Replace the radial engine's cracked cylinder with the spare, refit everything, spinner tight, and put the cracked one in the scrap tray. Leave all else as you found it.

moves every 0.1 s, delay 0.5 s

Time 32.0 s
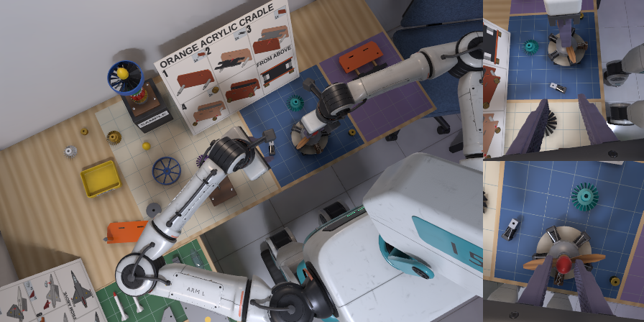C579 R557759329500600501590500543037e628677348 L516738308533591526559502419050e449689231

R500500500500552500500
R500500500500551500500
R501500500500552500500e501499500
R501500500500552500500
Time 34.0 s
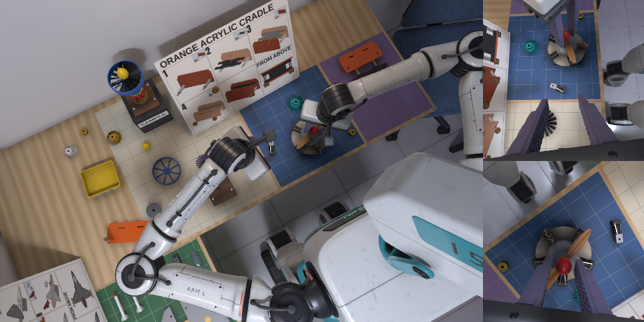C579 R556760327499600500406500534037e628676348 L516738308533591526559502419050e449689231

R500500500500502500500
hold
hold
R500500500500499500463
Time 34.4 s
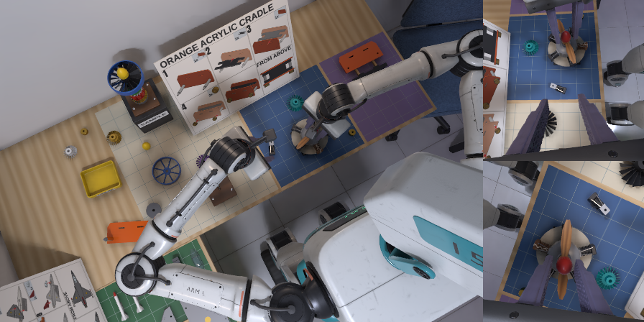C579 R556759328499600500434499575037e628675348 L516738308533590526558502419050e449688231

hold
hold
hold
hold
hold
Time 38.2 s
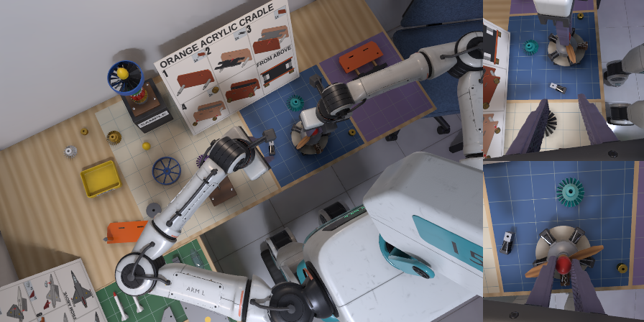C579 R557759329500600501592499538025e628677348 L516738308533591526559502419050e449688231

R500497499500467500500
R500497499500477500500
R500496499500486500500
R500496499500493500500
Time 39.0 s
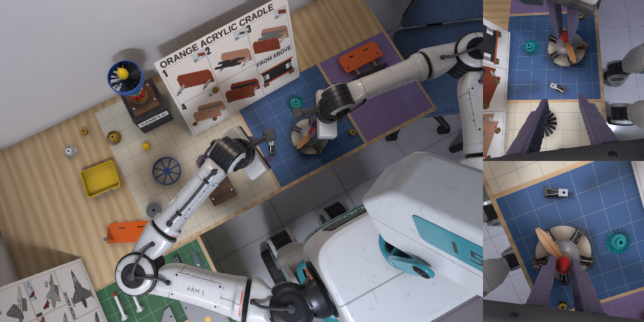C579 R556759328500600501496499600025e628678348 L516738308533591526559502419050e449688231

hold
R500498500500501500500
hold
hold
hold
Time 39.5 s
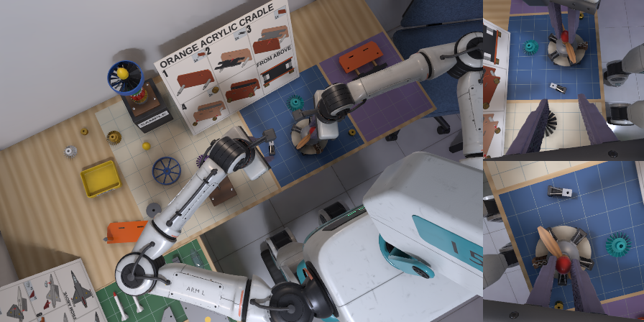C579 R556759328500600501492499600025e628678348 L516738308533591526559502419050e449688231

hold
hold
R500500500500504500500
R500500500500510500500
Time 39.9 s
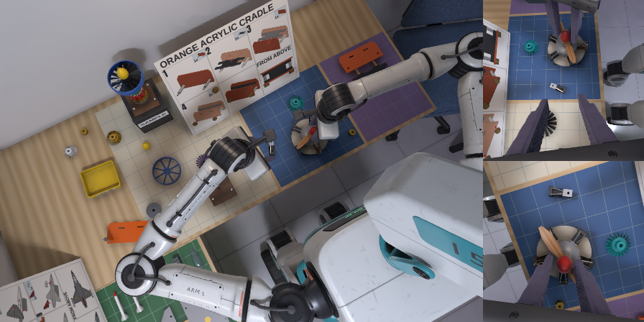C579 R556759328500600501493499600037e628678348 L516738308533591526559502419050e449688231

R500500500500519500500e500497500
R500500500500528500500
R500500500500537500500
R501501500500545500500
R500500500500549500500
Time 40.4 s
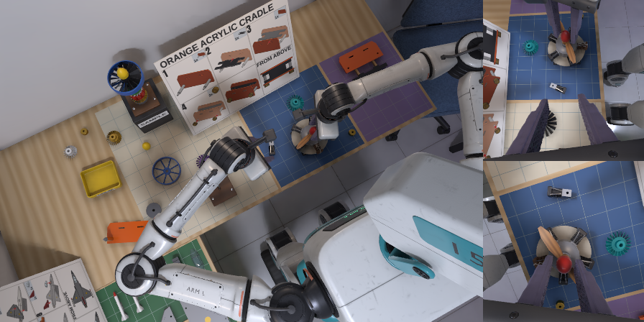C579 R556759328500600501495499600037e628678348 L516738308533591526559502419050e449688231

R500500500500551500500e500499500
R500501500500552500500
R500501500500552500500
R500500500500552500500e501496500
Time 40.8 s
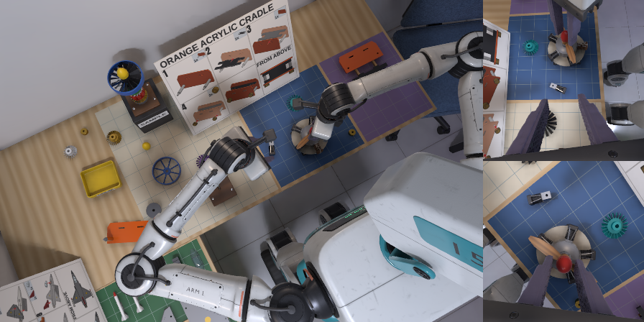C579 R557759328500600501535499594037e628677348 L516738308533591526559502419050e449688231

R500500500500552501500
R500500499500552500500
R500500499500552500500
R500500500500552500500
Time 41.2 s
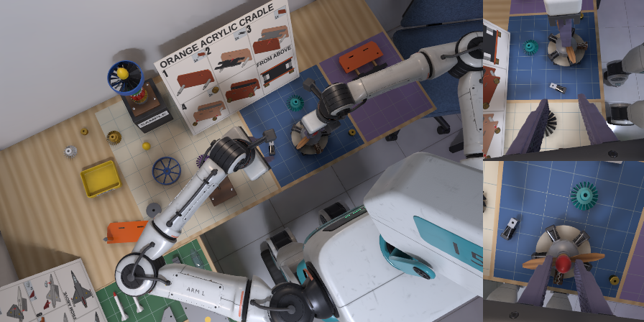C579 R557759329500600501590499543037e628677348 L516738308533591526559502419050e449688231

R500501500500552500500
R500501500500552500500e500498500
R500500500500552500500
R500500500500552500500
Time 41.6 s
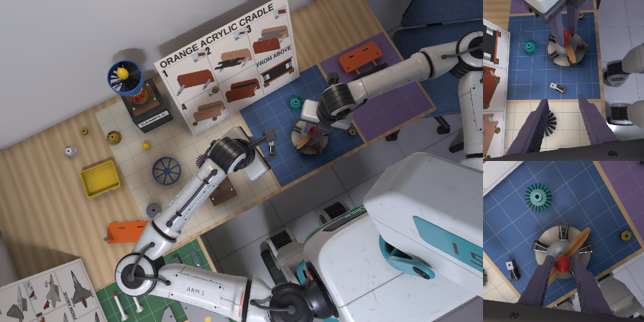C579 R558759328501600500594499466037e628677348 L516738308533591526559502419050e449688231

R500501500500552500500
R500500501500552500500
R500500501500552500500e501497500
R500500500500551500500
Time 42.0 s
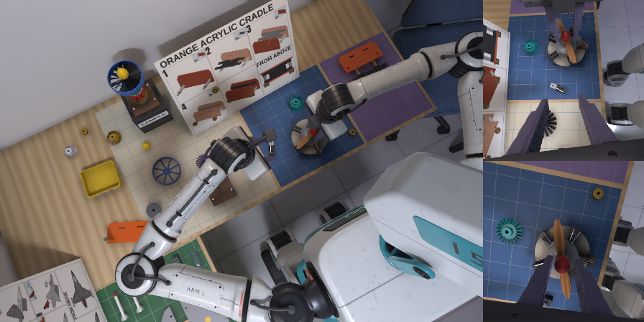C579 R558759327501600500543499410037e628677348 L516738308533591526559502419050e449688231

R499500500501551500500
R499500500501552500500
R500500500500552500500
R501500500500552500500e501498500
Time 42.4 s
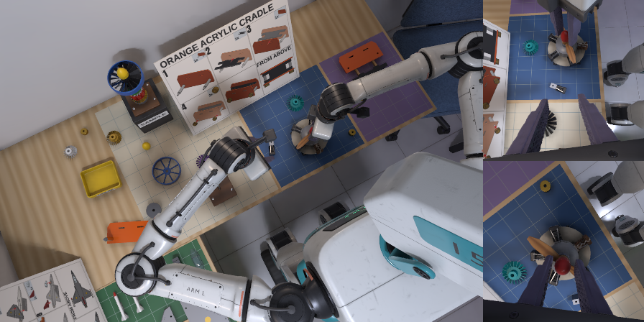C579 R557759327501600499466499406037e628677348 L516738308533591526559502419050e449688231

R500500500500552500500
R499500499500551500500
R500500500500548500500e500498500
R500500500500541500500
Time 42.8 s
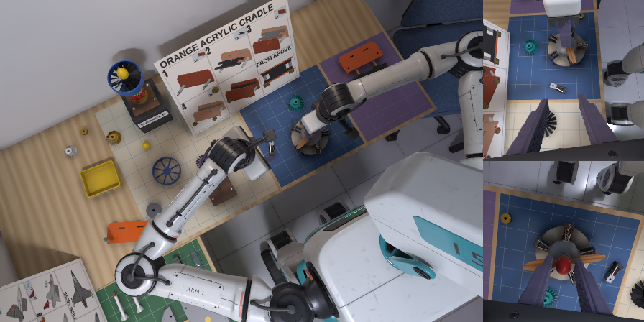C579 R557759327500600500409500458037e628676348 L516738308533591526559502419050e449688231

R500500500500533500500
R500500500500522500500
R500500500500513500500
R500500500500506500500
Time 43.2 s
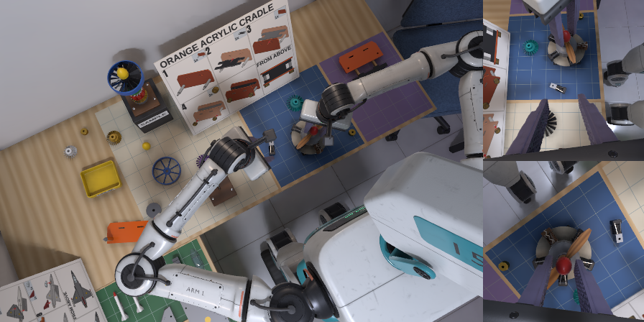C579 R556759327499600500406500534037e628676348 L516738308533591526559502419050e449688231

hold
hold
R500500500500500500463
hold
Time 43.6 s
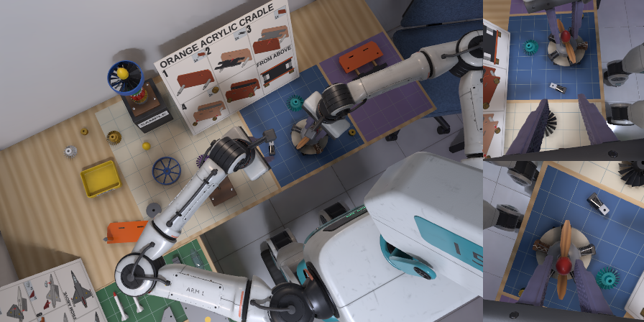C579 R556759328499600500434499575037e628676348 L516738308533591526559502419050e449688231

hold
hold
hold
hold
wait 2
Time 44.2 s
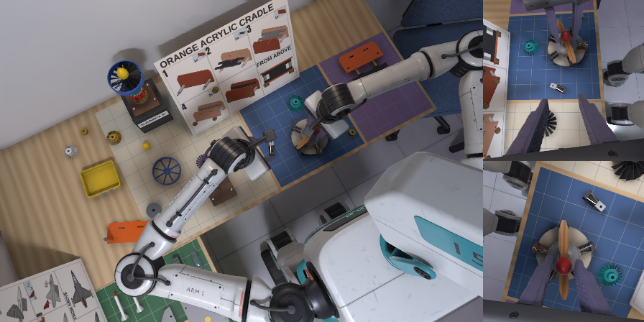C579 R556759328499600500438499579037e628676348 L516738308533591526559502419050e449688231

R501500499500496500500
R500500499500490500500
R500500499500481500500
R500499499500472500500
R501499499500462500500e498497499
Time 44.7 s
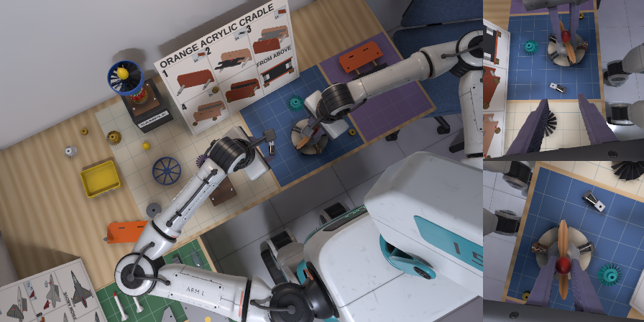C579 R556759328499600500438499579025e628676348 L516738308533591526559502419050e449688231

R501499499500454500500
R501499499500450500500
R501499499500449500500
R501499499500448500500
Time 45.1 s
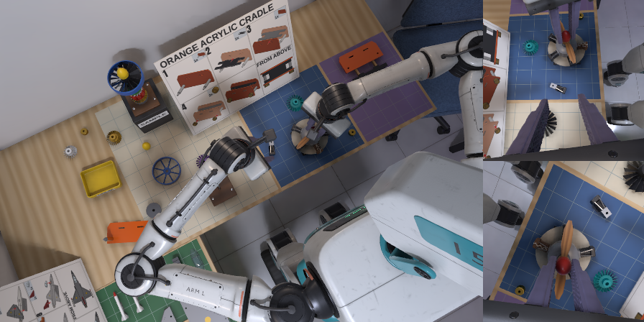C579 R556759328499600500423499564025e628676348 L516738308533591526559502419050e449688231

R501498499500448500500
R501498499500448500500e500499500
R501498499500448500500
R500498499500448500500
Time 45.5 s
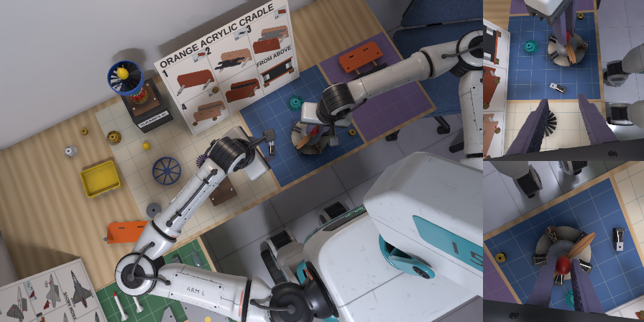C579 R556759327499600499400499500025e628676348 L516738308533590526559502419050e449688231

R500498499500448500500
R500498499500448500500
R500498499500448500500e501498500
R500498499500447500500
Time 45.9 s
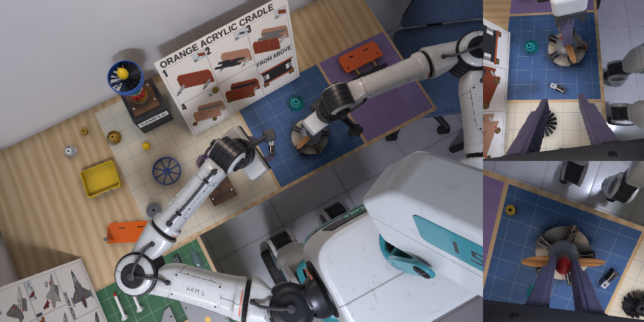C579 R557759327500600499429499429025e628676348 L516738308533591526559502419050e449688231

R500498499500447500500
R500498499500448500500
R500498499500448500500e500497500
R500498499500448500500
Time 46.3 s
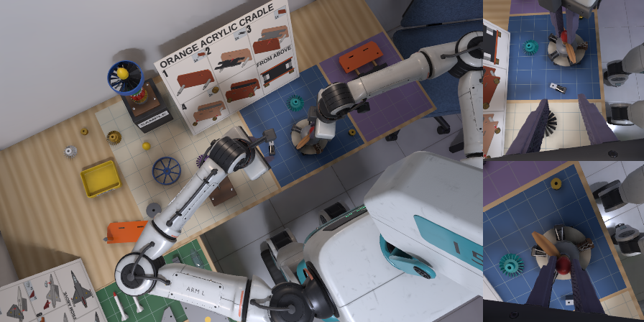C579 R558759327501600499500499400025e628677348 L516738308533591526558502419050e449688231

R500498499500448500500
R500498499500448501500
R500498499500448500500
R500498499500448500500
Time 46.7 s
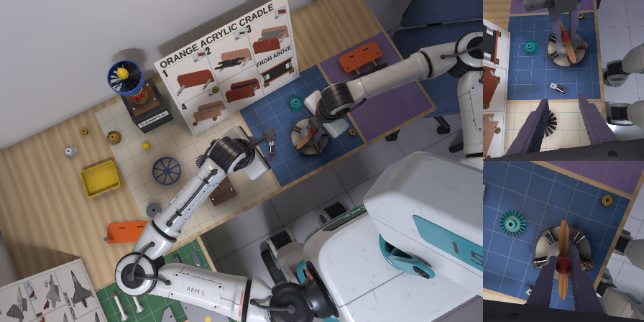C579 R558759328501600500571499429025e628677348 L516738308533591526559502419050e449688231

R500497499500448500500e501497500
R500497498500447500500
R500497498500448500500
R500497498500449500500
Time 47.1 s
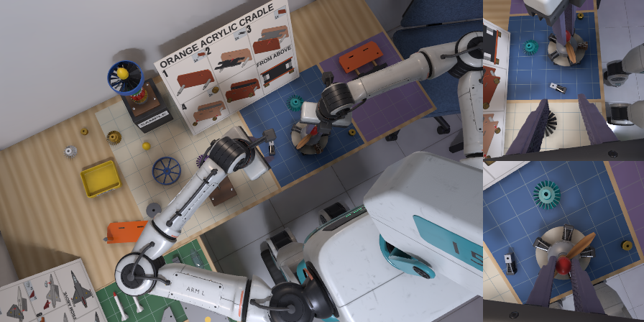C579 R557759329500600501600500500025e628677348 L516738308533591526559502419050e449688231

R500497498500451500500
R500497498500459500500
R500497498500467500500
R500497498500477500500e500496500
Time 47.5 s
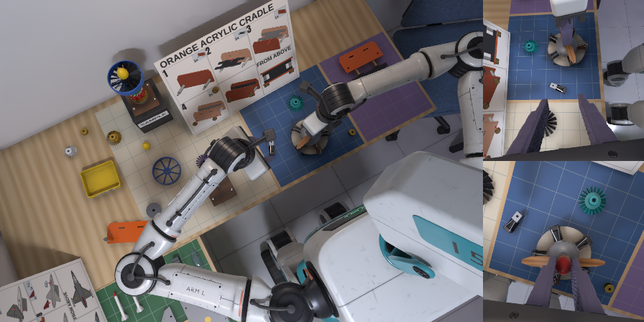C579 R557759329500600501570500571025e628677348 L516738308533591526559502419050e449688231

R500497498500486500500
hold
R500497498500498500500
hold
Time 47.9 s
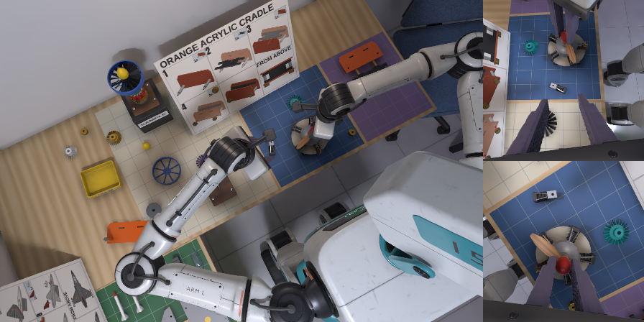C579 R556759329499600500511500599025e628678348 L516738308533591526559502419050e449688231

hold
R500497498500501500514
R500497498500501500512
hold
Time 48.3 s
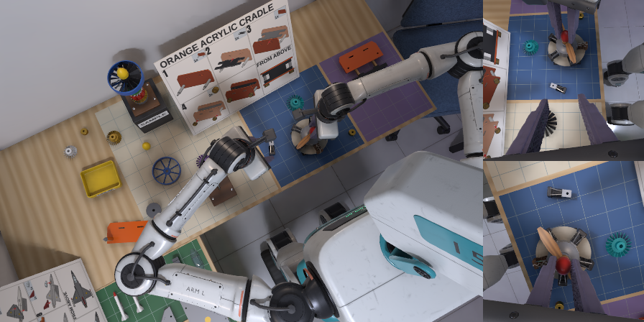C579 R556759328499600500493500600025e628677348 L516738308533591526559502419050e449688231

hold
hold
R500500501
hold
hold
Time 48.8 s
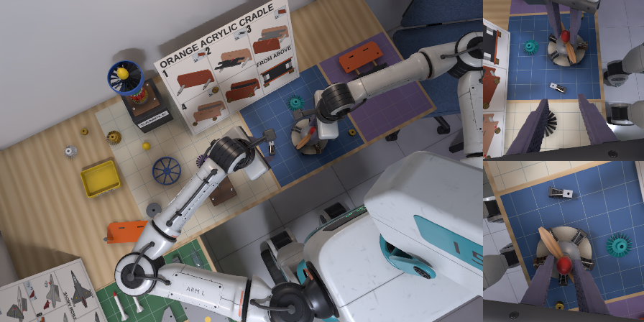C579 R556759328499600500493500600039e628677348 L516738308533591526559502419050e449688231

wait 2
R500500500500504500500
R500499500500510500500
R500500500500519500500
R500500500500527500500
R500500500500537500500
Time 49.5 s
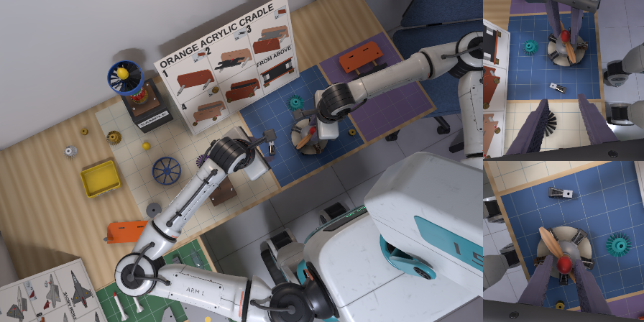C579 R556758328499600500493500600037e628677348 L516738308533591526559502419050e449688231

R500500500500545500500
R500501500500550500500e501497500
R500501500500552500500
R500500500500552500500
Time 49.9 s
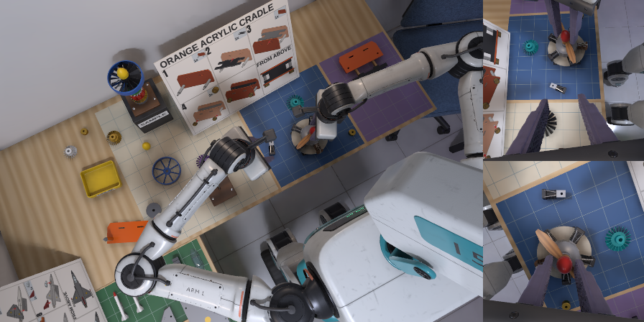C579 R556758328499600500509500600037e628677348 L516738308533591526559502419050e449688231

R501501500499552500500
R501501500499552500500
R500501500500552500500e500498500
R500500500500551500500
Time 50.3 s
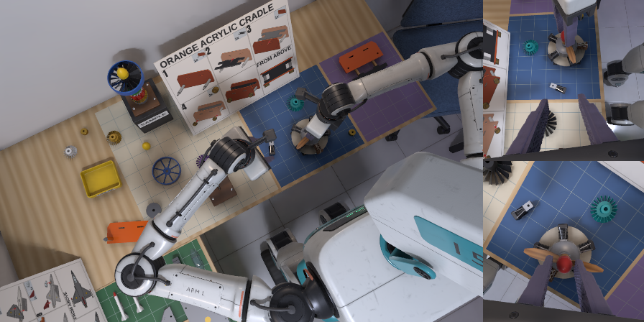C579 R557759328500600501567500574037e628677348 L516738308533591526559502419050e449688231

R500500500500551500500
R500501500500552500500
R500501500500552500500e500499500
R500500500500552500500
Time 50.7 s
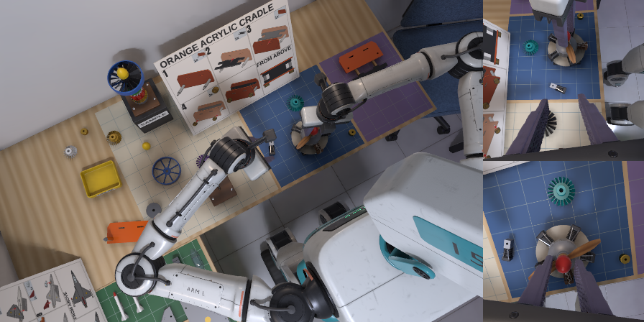C579 R558759328500600500600500505037e628677348 L516738308533591526559502419050e449688231

R500500500500552500500
R499501500500552500500e500498500
R500500501500552500500
R500499500500552500500
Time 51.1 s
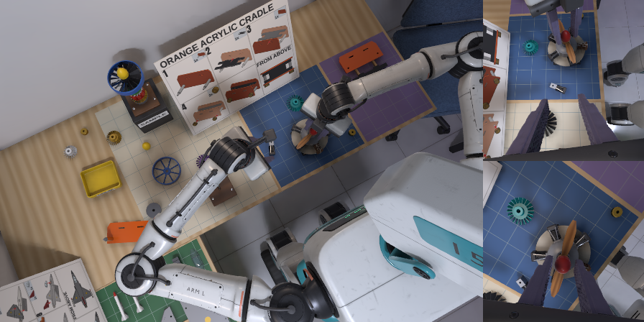C579 R558759328501600500574499433037e628677348 L516738308533591526559502419050e449688231

R500499500500552500500
R500500500500552500500
R500501500500552500500e500498500
R500501500500552500500
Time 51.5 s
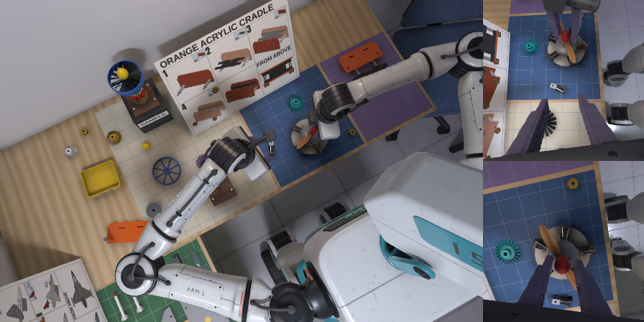C579 R558759327501600499505499400037e628677348 L516738308533591526559502419050e449688231

R500500500500552500500
R500500500500552500500
R500500500500551500500e497497499
R500500499500550500500
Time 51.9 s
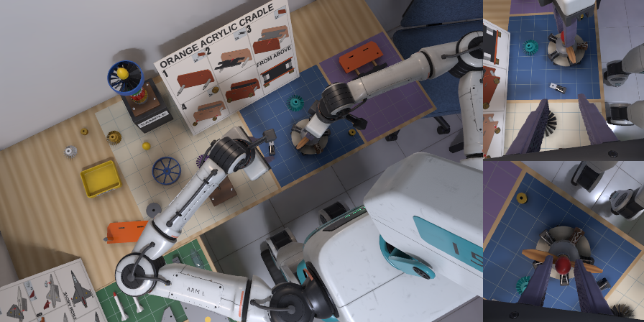C579 R557759327500600499432499426037e628677348 L516738308533591526559502419050e449688231

R500499499500548500500
R500499500500541499500
R500500500500533499500
R500501500500523500500
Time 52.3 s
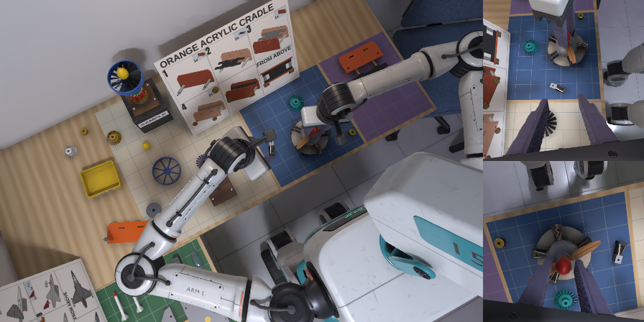C579 R556759327499600499400499496037e628676348 L516738308533591526559502419050e449688231

R500500500500513500500
R500500500500506500500 L500500500
R500500500
hold
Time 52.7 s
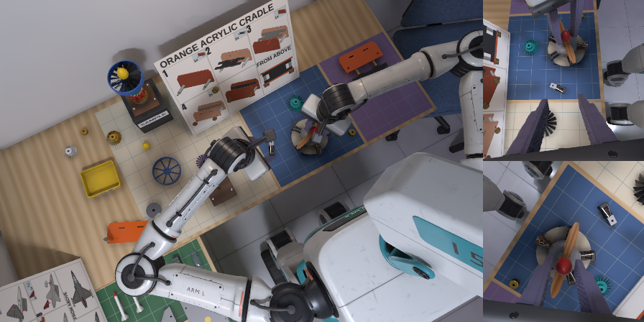C579 R556759327499600500421499561037e627675348 L516738308533591526559502419050e449688231

hold
R500500500500500500463
hold
hold
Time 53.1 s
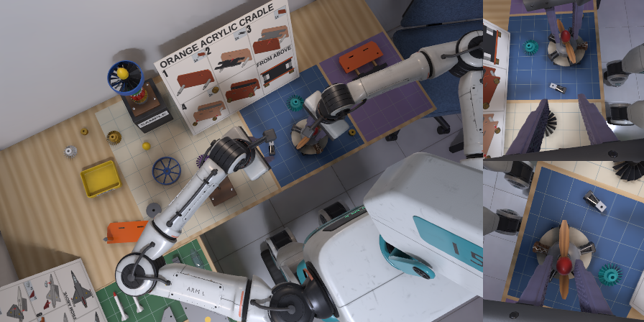C579 R556759328499600500438500579037e627676348 L516738308533591526559502419050e449688231

hold
hold
hold
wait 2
R501500499499495500500
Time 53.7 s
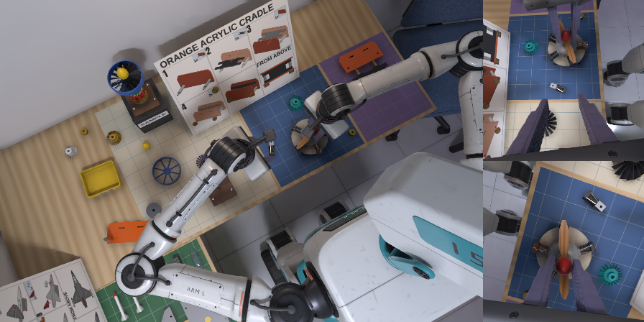C579 R556759328499600500438499579025e627676348 L516738308533591526559502419050e449688231

R501500499499490500500
R500500498500482500500
R500499498500472500500
R500499498500462500500e500498500
R501499498500454500500
R501499498500450500500
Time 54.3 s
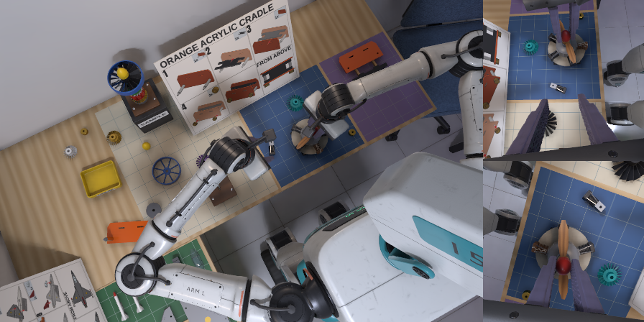C579 R556759328499600500436499577025e628676348 L516738308533591526559502419050e449688231

R501499498500448500500
R500499499500447499500
R500499499500447499500e499498500
R500499499500447500500
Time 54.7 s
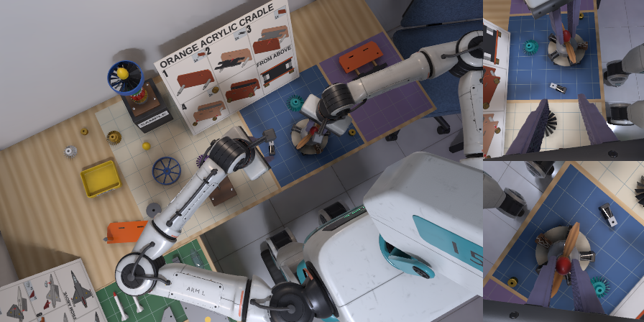C579 R556759328499600500415499553025e628676348 L516738308533591526559502419050e449688231

R500498499500448500500
R500498499500448500500
R500498499500448500500
R500498499500448500500e501497500
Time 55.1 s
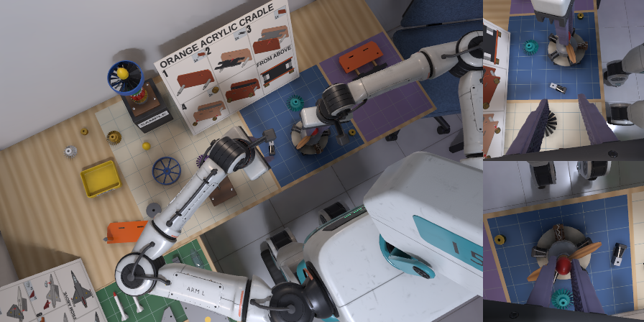C579 R557759327500600500404500472025e628676348 L516738308533591526559502419050e449688231

R500498499500448500500
R500498499500448500500
R500499500500448500500
R500500500500448500500
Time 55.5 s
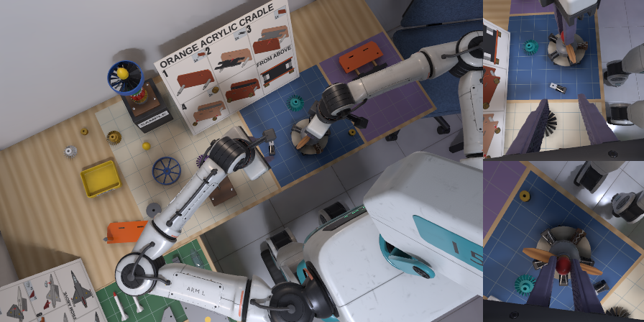C579 R557759327500600500444500417024e628677348 L516738308533591526559502419050e449688231

R500500500500448499500
R500500500500448499500
R500500499499448500500e501498500
R500500499499448500500
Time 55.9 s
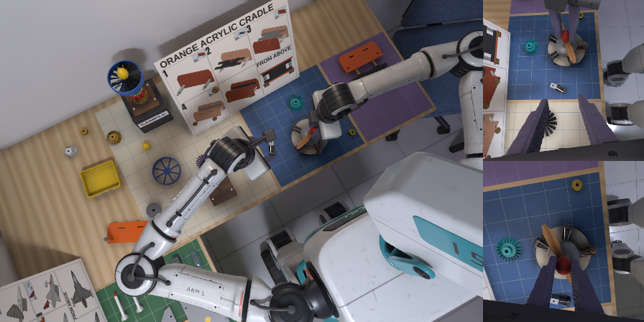C579 R558759328500600500529500404024e628676348 L516738308533591526559502419050e449688231

R500499499500448500500
R500499499500448500500
R500500499500448500500
R500500499500448500500
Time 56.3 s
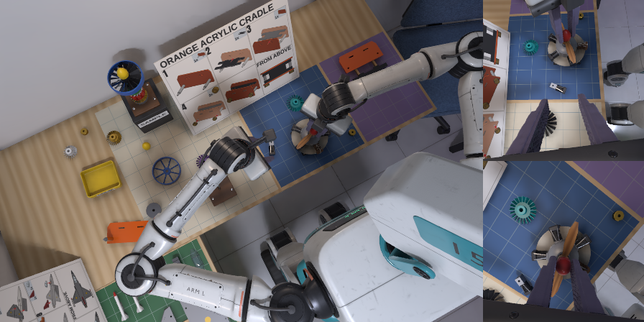C579 R558759328501600501588500453024e628677348 L516738308533591526559502419050e449688231

R500499499500448500500e497498499
R500499499500449499500
R500499499500452499500
R500499499500459500500
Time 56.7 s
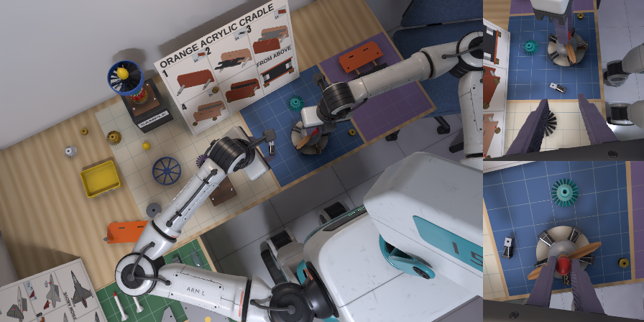C579 R557758329500600501596500530024e628677348 L516738308533591526559502419050e449688231

R500500499500467500500
R500500500500478500500
R500500500500487500500
R501500500500494500500
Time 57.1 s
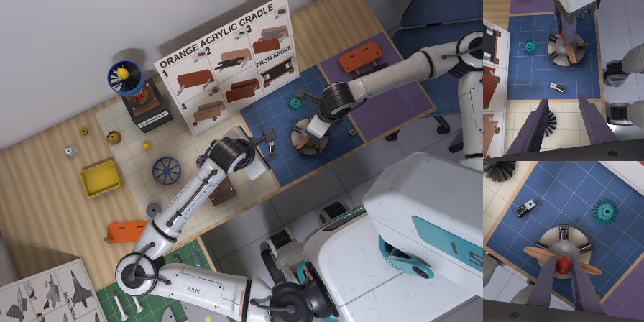C579 R556758329500600501547500588024e628677348 L516738308533591526559502419050e449689231

R500500500500498500500
hold
hold
R500498500 L500500500500500500492
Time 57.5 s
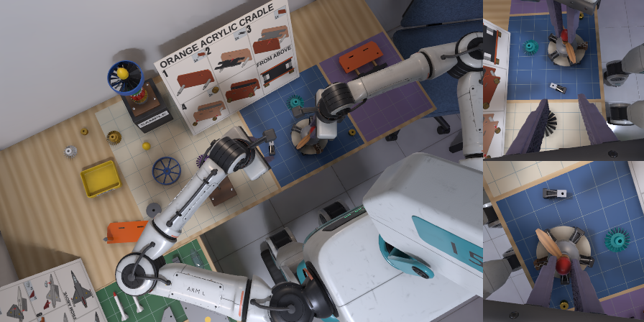C579 R556758328500600501498499600024e628678348 L516738308533591526559502419050e449689231

R500497500
R500494500
R500492500
R500491500
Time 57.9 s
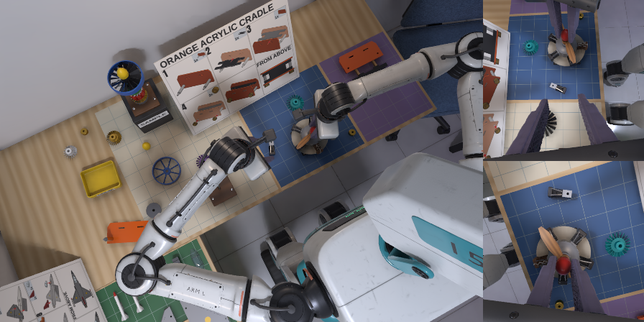C579 R556758328499600501493499600024e628678348 L516738308533591526559502419050e449689231

R500491500e502492500
R501491502499501500500
R504492503498503501500
R507494504497506502500
